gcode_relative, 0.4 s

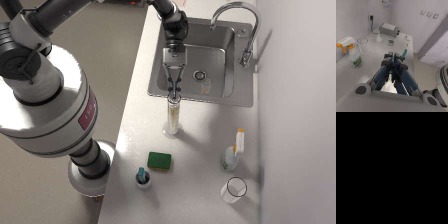R 466 72 1214, 11 -90 -42, -99 -12 0, 5. Camera 507 -428 2045, -6 46 -89, 99 13 0

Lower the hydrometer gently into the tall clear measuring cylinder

G91 G1 X0.0 Y0.0 Z0.0 A0.0 B0.0 C0.0 S20.1
